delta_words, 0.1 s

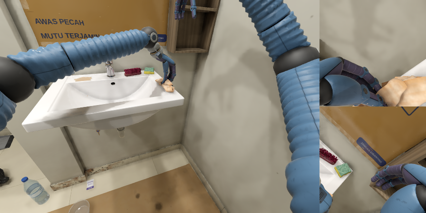R 110 -35 685, 0 100 0, -36 0 93, 116, tips 15 -27 139, 23 111 142, 6 111 142, -11 112 137. L 47 264 673, 0 100 0, -87 0 -49, 19, tips 15 -22 144, 23 -55 142, 6 -56 142, -10 -56 137. Camera 1317, 2 54 84, 100 -4 0

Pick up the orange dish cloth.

R right 0 tipaway 0 L right 0 close 9t500495500i500505500m500505500r500505500
